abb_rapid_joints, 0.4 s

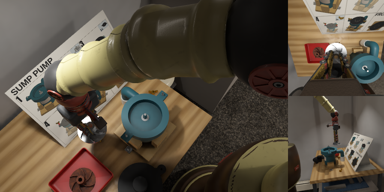R joints -33 17 32 89 0 42 19, 515 320 207, 1 1 -100, 24 -97 -1, 24. Torso joints 259. Camera 208 336 942, 36 -25 -90, -59 -81 -1
MoveAbsJ [-33.2,16.6,31.7,88.7,0.5,42.1,18.7], vmax, fine, tool0;
g_MoveTo 23.5;
Set_torso [258.9];

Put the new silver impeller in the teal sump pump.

MoveAbsJ [-26.2,5.3,33.4,99.8,0.2,41.3,10.9], vmax, fine, tool0;
g_MoveTo 9.7;
